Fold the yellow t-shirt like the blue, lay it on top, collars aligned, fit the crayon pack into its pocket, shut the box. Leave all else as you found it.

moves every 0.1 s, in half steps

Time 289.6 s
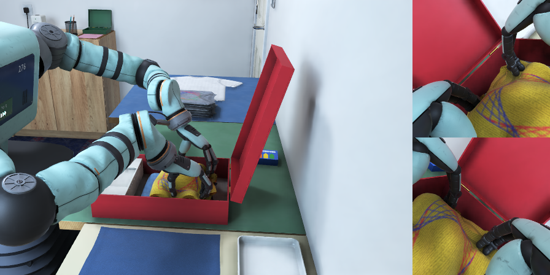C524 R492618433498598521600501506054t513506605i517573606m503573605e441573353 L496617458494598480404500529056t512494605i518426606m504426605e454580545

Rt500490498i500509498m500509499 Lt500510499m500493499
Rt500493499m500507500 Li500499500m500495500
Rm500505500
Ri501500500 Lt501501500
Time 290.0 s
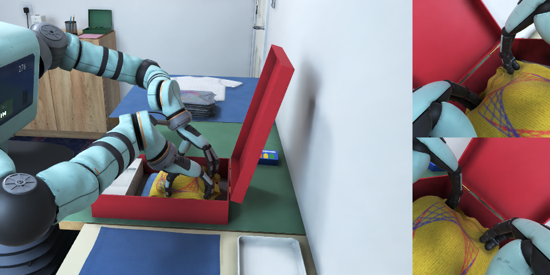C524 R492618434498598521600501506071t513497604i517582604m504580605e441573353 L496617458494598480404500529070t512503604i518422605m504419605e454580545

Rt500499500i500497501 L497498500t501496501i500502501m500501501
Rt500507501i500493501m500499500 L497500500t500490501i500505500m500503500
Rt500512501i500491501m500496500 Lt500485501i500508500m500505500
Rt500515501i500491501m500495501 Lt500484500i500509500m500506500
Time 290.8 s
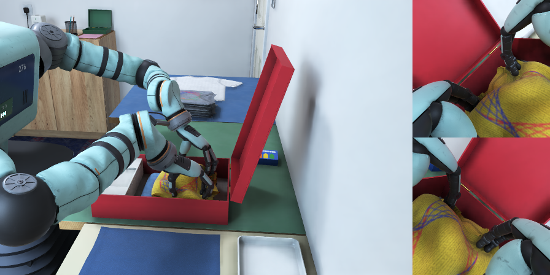C524 R492618434498598521600501506051t513510605i518571606m504575605e441573353 L495617458494598480404500529044t513487605i518433605m504428605e454580545

Rt500499499i500499499 Li500502500m500504500
Lm500504500
Ri500499500m500497500
hold
Li500501500
R497500500499502498500 L497498500500500497500
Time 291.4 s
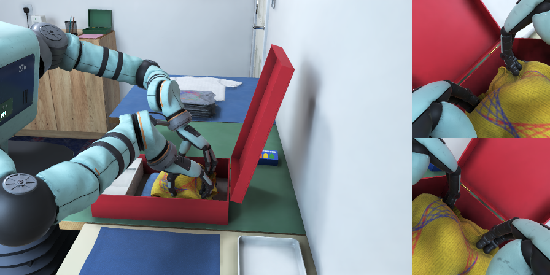C524 R492618434498598521600501506051t513508604i518570605m504573605e441573353 L496617458494598480404500529041t513487604i518435605m504431605e454580545

R496500501499502496500 L497500500499498496500
R497500503501500494500 L497500500499498496500
L498500501499500496500
R497500500500502497500
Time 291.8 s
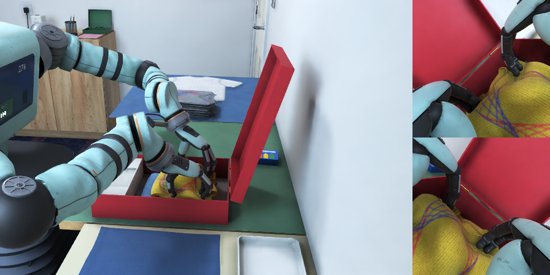C524 R492618434501598521600498505051t513508604i518569605m504573605e440574353 L495617458497598479404503528041t513487604i518435605m504432605e453581545

Lt500500501
R498500501 L499502498
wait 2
Li500499500
R496502501t500495501i500505501m500503501 L496500501t500506501i500493501m500495501
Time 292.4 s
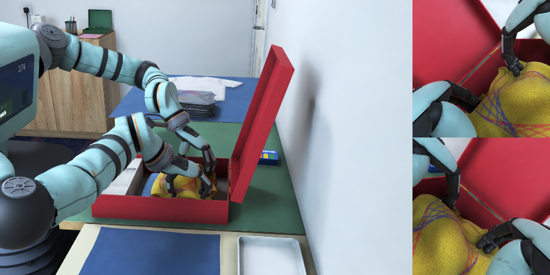C524 R492618434502598521600497504051t513508604i518569605m504573605e440574353 L496617458497598479404503528041t512487605i518435605m504432605e454582545

R493500501t500487501i500511501m500511501 L491500502t500516500i500486501m500486501
R491500502t500484500i500517499m500515500 L490502500t500521499i500479499m500481500
R491502502t500483498i500514498m500514499 L490502500t500520497m500483499
R490502503t500486496i500511497m500511499 L490502500t500517496i500487496m500487498
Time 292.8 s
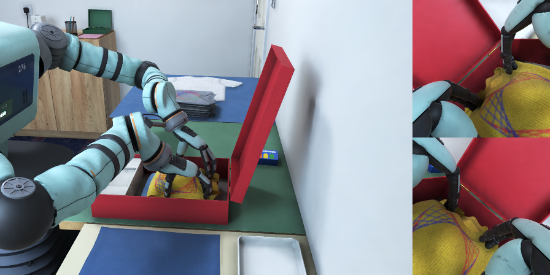C524 R491618434502598521600497504077t513496605i518586605m504585605e440574353 L494618458497598479404503528076t512504605i518415606m504415606e453582546

R488502502t500489496i500504499m499508499 L490500500t501512496i500495499m500491499
R490500500t500491497i500501500 L490498500t501508497i500499500m500494499
R493500501i500498501 L493498501
L494498499
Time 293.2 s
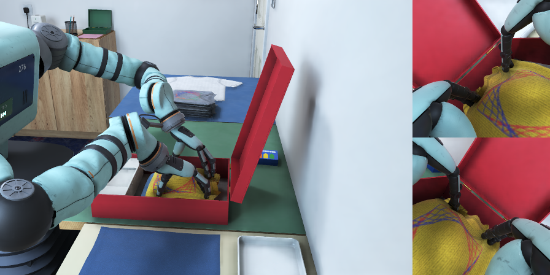C524 R489618434502598521600497504081t513486602i518589604m503592605e440575353 L492618458497598479404503528081t513515601i518410604m504407604e453582546

R496500501t499499499m500501500 Lt500499500m499500500
Rt499501500m500500501 Lm500501500
Rt499502500 Lt500497501m500502500
Rt499503500m500498500 Lt500496502m500503501
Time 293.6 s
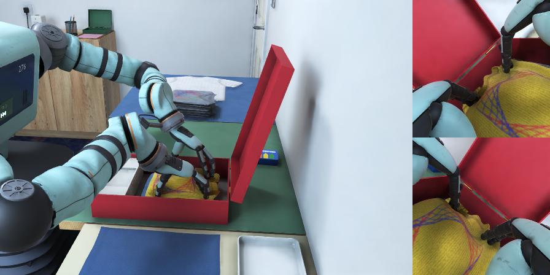C524 R489618434502598521600497504081t513486602i518588604m503592605e440575353 L492618458497598479404503528081t513514602i518411604m503407604e453582546

Rt500504501 Lt500496502m500503501
Rt500505502m500497500 Lm500504501
Rt500507503m500497501
Rt500508503m500496501 Lt500498501m500504501
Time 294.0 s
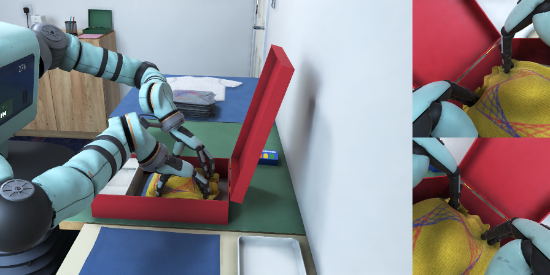C524 R489618434502598521600497504081t513488603i518588605m503591605e440575353 L492618458497598479404503528081t513511603i518411604m503410605e453582546

Rt500508502
Rt501508502m500496501
hold
Rm500496501 Lm501502500
R500496500 L498492501t500498500
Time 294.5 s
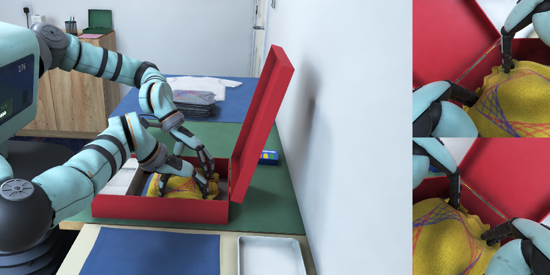C524 R489618434502598521600497504081t513493604i518588605m503589605e440575353 L492618458497598479404503528081t513510603i518411604m503411605e453582546

R500486500500498500500 L498480501
R499472498t500503500 L498466501t499500500
R499456496498498501500m500499500 L497454503t500501500m499500500
R498446494t499495499m500502499 L497448505501502502500t500501500m499499500
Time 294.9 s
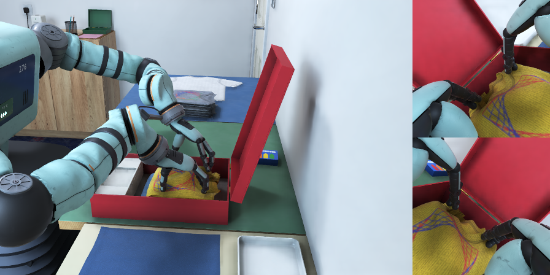C524 R489613433501598521600498506078t513497605i518588605m503586606e440571352 L492612458497598479404503528081t513509604i518411604m504413605e454579547

R492442491497498500500t499494499 L495446509504504502500
R489444486496500498500t500494499 L492448509508506501500m500499500
R487448480494500499500m500501500 L490454510511508501500
R484454477494500499500t500499500 L492460512508506501500
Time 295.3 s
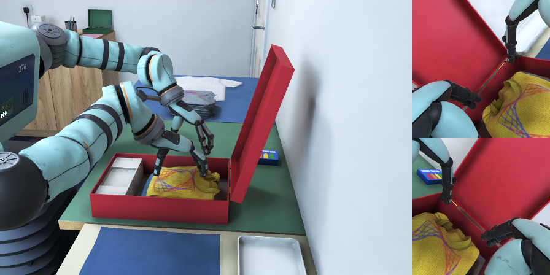C524 R487601430502598518600497506081t513490604i518588605m503588605e440563349 L491601461495599485405501532081t513509604i518411604m503412605e456570548

R483462475494500499500 L494466512507506499500
R482466474494502499500 L497470512506506498500
R481468469493502498500 L496470511506506498500
R481468467492502499500 L496472511506506498500
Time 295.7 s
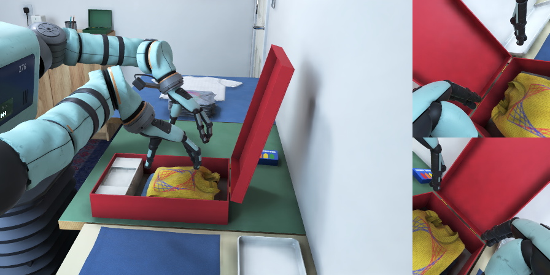C524 R484594424503599514600496505081t513490604i518588605m503589605e437556345 L490594463496599490407500537081t513509604i518411604m503412605e457564549

R478468463492502499500 L496474511504506499500
R476470460493502498500 L497476512504508499500
R476474458493502498500 L499478511506506498500
R474476454492502499500 L499478511505506496500
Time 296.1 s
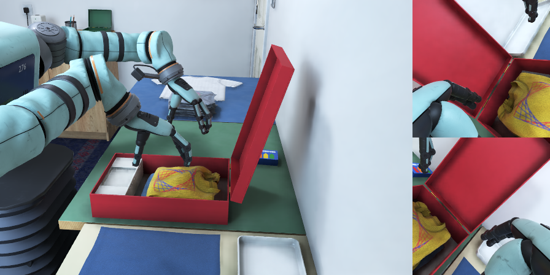C524 R479588414505600508600494504081t513491604i518588605m503589605e430549338 L490589466497600494409500541081t513509604i518411604m503412605e457560551

R473480450492502499500 L499480511505506496500
R472482448493502498500 L500484513506506498500
R470484447493502498500 L500488513506506498500
R472488448494502499500 L500492510504506499500
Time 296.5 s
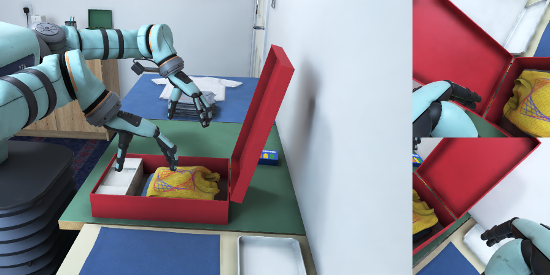C524 R473584402507600503600493503081t513491604i518588605m503589605e418544331 L491586469499600498411500546081t513509604i518411604m503412605e456558552

R477494459494500499500 L500494510503504497500
R486496476 L501496507502502499500
R492496491
R497498500498502501500
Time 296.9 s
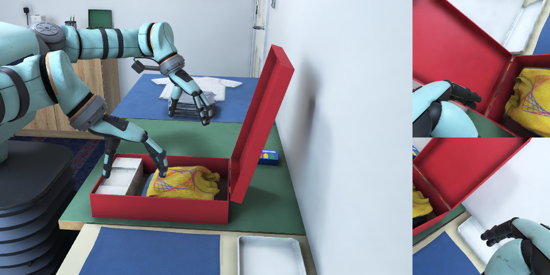C524 R470584396508600501600492503081t513491604i518588605m503589605e410541328 L491586470499600499412500548081t513509604i518411604m503412605e455557553

hold
hold
L503498510502506499500t500495501i500505501m500505500
L509500521503514495500
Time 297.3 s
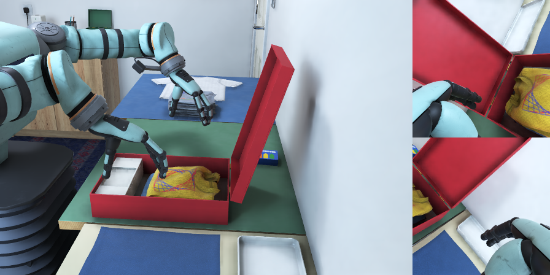C524 R470584396507600500600493502081t513491604i518588605m503589605e410541328 L491586471499600500413499549081t513508604i518413605m503413605e455558554

L515500529503520495500t500497501m501500500
L522502534505526493500t500494501i500503501m500501500
L526506536505528493500t499500500i500499500m500500499
L526510536505528493500t500496501i500503501m500503500
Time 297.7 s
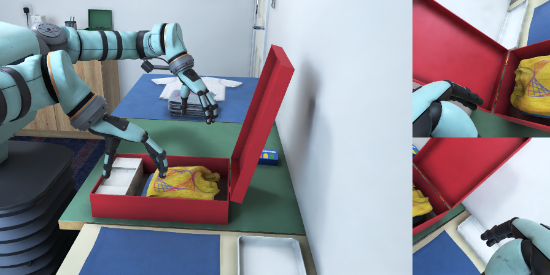C524 R470584396507600500600493502081t513491604i518588605m503589605e410541328 L496587478504600503424501564073t513502605i518417606m504416605e451561559

L526510533505528493500t500492501i500506501m500504500
L528510532505528493500t500489501i500508501m500504501
L529512530505528493500
L530514527507528492500t500508498i500495498m500498500
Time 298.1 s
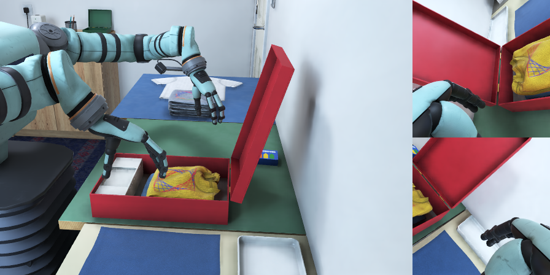C524 R470584396507600500600493502081t513491604i518588605m503589605e410541328 L503590485510599505440502580059t513494606i518424607m504420606e448564563

L532514523507528492500
L533514522504530492500
L532516521505530493500i500497500
L532516521507528492500
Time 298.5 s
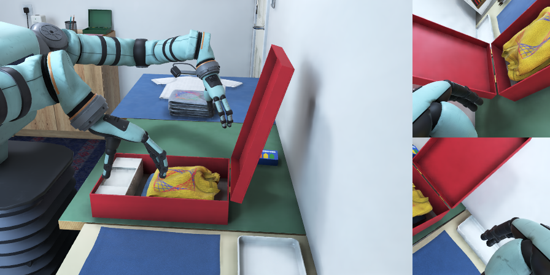C524 R470584396507600500600493502081t513491604i518588605m503589605e411541328 L511594490516599506459501591074t513504604i518417605m504417605e448568562

L533516519505528491500
L537516517502528490500
L544518516501526489500
L548520515501526489500
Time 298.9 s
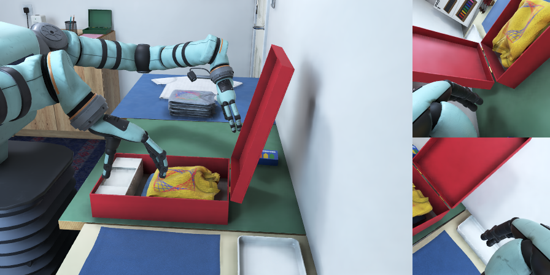C524 R470584396507600500600493502081t513491604i518588605m503589605e410541328 L521599494525597504482501598075t513504604i518417605m504417605e451573556

L553522511501528489500
L556524506501528489500
L554528503501528489500
L547530501501526489500
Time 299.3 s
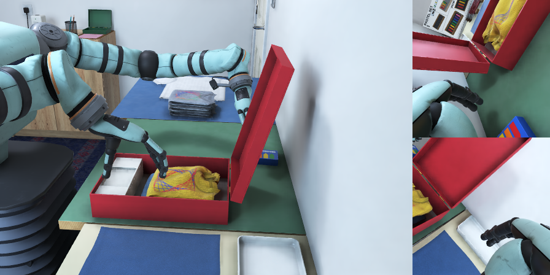C524 R471584396507600500600493502081t513491604i518588605m503589605e411541328 L533605496531595498502501600075t513504604i518417606m504417605e455574547

L540534499502520490500
L530540499502514493500
L519538498
L509532498
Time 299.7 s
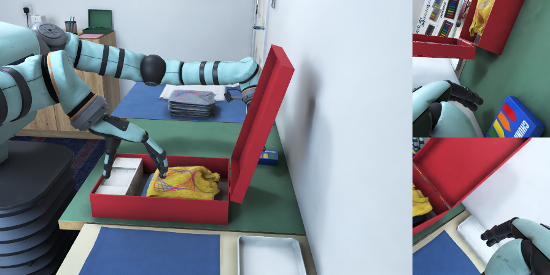C524 R471584396507600500600493502081t513491604i518588605m503589605e410541328 L540614495534594495513501599075t513504604i518417606m504417605e460575536

L502518499
hold
L497496500502500499500
hold
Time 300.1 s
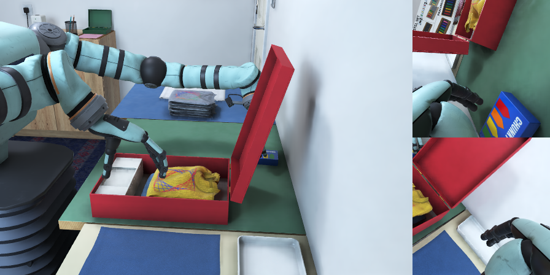C524 R470584396507600500600493502081t513491604i518588605m503589605e410541328 L541617495535594495513500599075t513504604i518417606m504417605e460575534

hold
L497500503
L497504503
L498508501
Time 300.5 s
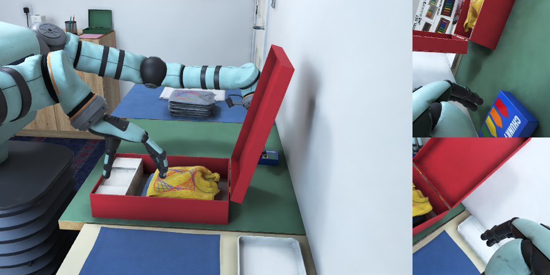C524 R470584396507600500600493502081t513491604i518588605m503589605e410541328 L541618495535594495513500599075t513504604i518417606m504417605e460576534

L500512500
L500514500
L500512500
L498508501
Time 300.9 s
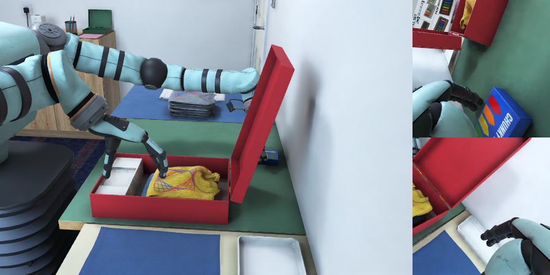C524 R470584396507600500600493502081t513491604i518588605m503589605e410541328 L542621495535594495513500599075t513504604i518417606m504417605e461576531

L498504501
L496502501
L496498501
hold
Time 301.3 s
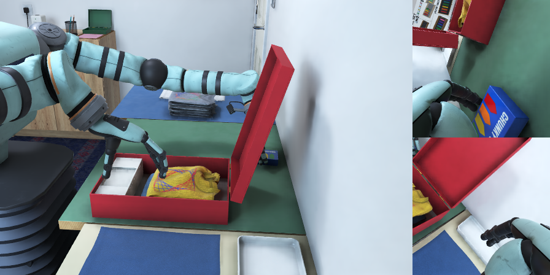C524 R470584396507600500600493502081t513491604i518588605m503589605e410541328 L542623495535594495513500599075t513504604i518417606m504417605e461576530

hold
hold
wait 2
L493494501
hold
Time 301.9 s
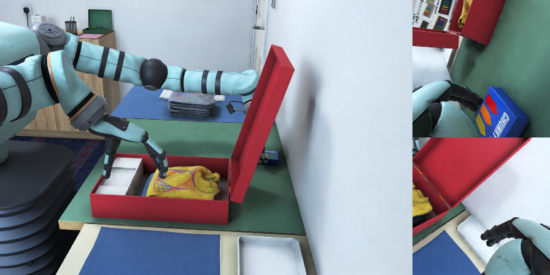C524 R470584396507600500600493502081t513491604i518588605m503589605e410541328 L542622495535594496513500599075t513504604i518417606m504417605e461576531

hold
hold
Lt500494500i500504500m500505500
hold
Lt500494500i500504500m500505500
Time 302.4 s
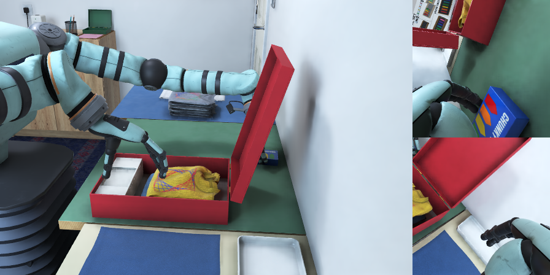C524 R470584396507600500600493502081t513491604i518588605m503589605e410541328 L542622495535594496513500599065t513499604i518421606m504421605e460576531

Lt500494500i500504500m500505500
Lt500494500i500504500m500505500
Lt500494500i500504500m500505500
Lt500495500i500504500m500505500
Lt500501500i500504500m499500500
Lt500499500i500499500
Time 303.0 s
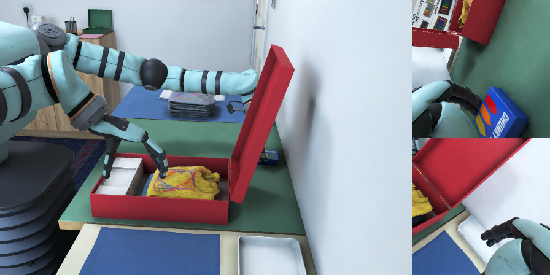C524 R470584396507600500600493502081t513491604i518588605m503589605e410541328 L542622495535594496513500599056t513495604i518426606m503426605e460576531

Lt500494500i500501500m500501500
Lt500489500i500504500m500503500
Lt500489500i500506500m500504500
Li500506500m500505500
hold
Li500506500
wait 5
L496488501
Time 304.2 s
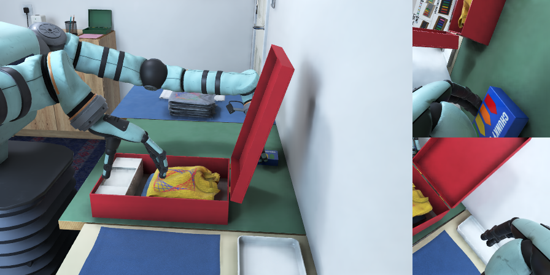C524 R470584396507600500600493502081t513491604i518588605m503589605e410541328 L542622495535594496513500599054t513493605i518426605m503426606e460576531

L496476501
L496464501
L496454501499498498500
L491450502
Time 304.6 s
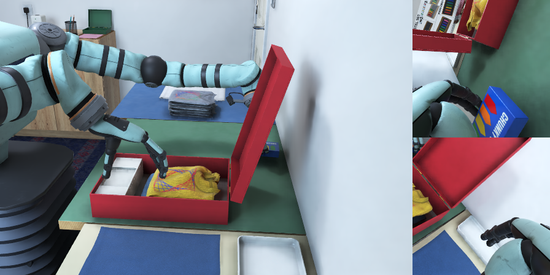C524 R470584396507600500600493502081t513491604i518588605m503589605e410541328 L542614495536593496512500599054t513493605i518426605m503426606e460575534

L484452503500496500500
L480458501500494500500
L482466499500492500500
L483474498501488502500
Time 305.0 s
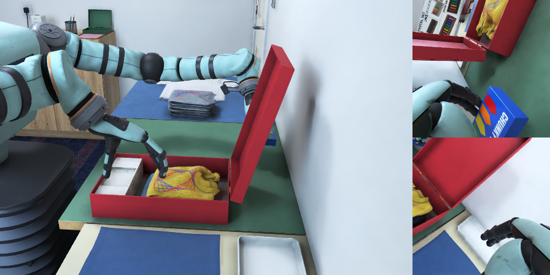C524 R470584396507600500600493502081t513491604i518588605m503589605e410541328 L538606495536593499506499600054t513493605i518426605m503426606e458574540

L480478498501484502500
L476480496500482500500
L474480493500482500500
L473484491500482500500
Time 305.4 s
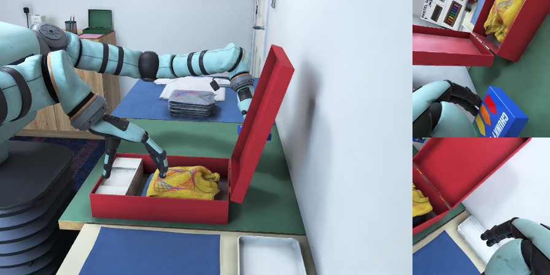C524 R470584396507600500600493502081t513491604i518588605m503589605e410541328 L534603494535593504492498600054t513493605i518426605m503426606e455575547

L473484491500480500500
L473484491501480502500
L473484491501482502500
L471486490501482502500
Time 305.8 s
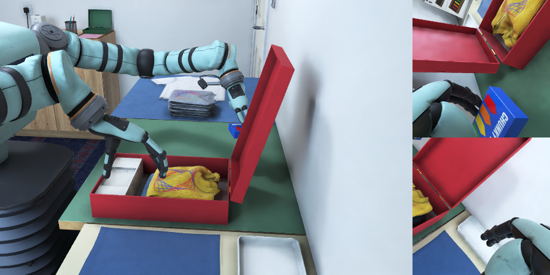C524 R470584396507600500600493502081t513491604i518588605m503589605e410541328 L528600492534593511477497597054t513493605i518426605m503426606e453574552

L469486487501482502500
L469488487500482500500
L470490488500482500500
L470492488501482502500
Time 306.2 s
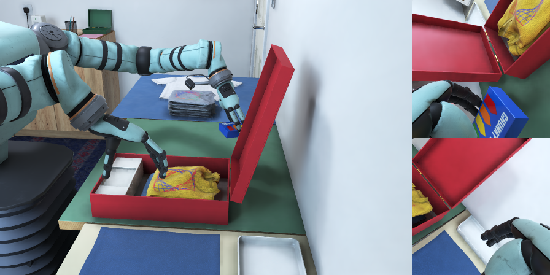C524 R470584396507600500600493502081t513491604i518588605m503589605e410541328 L521598489532593516464496593054t513493605i518426605m503426606e451572555

L469492487503482500500
L470492485503482500500
L470492485501482502500
L470492485501480502500
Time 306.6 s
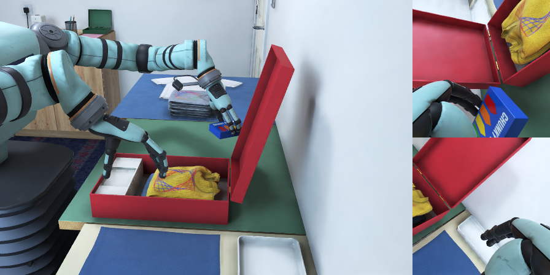C524 R470584396507600500600493502081t513491604i518588605m503589605e410541328 L515597486529593522450495587054t513493605i518426605m503426606e451571556

L472494487501480502500
L472494487501482502500
L472494487500482503500
L473494486500482503500
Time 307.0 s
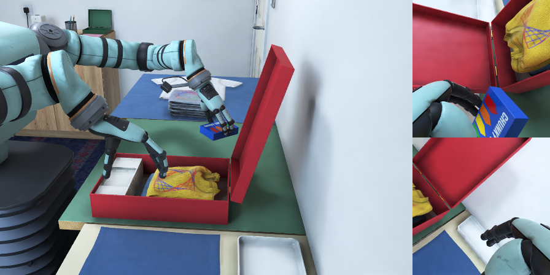C524 R470584396507600500600493502081t513491604i518588605m503589605e411541328 L509597483524594526438493578054t513493605i518426605m503426606e452569555

L472494487501482502500
L473496488501482502500
L473496488501482502500
L472496487501482502500
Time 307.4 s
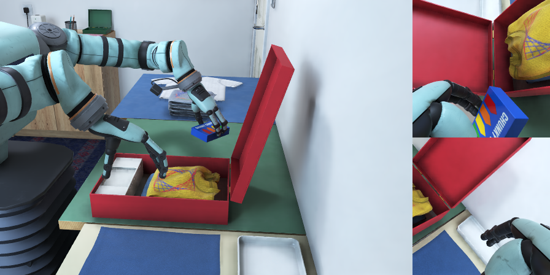C524 R470584396507600500600493502081t513491604i518588605m503589605e411541328 L504597480519593530428492569054t513493605i518426605m503426606e454567552

L470496485503480503500
L470494485503480503500
L470494485501482502500t501490499m500504499
L470494485501482502500
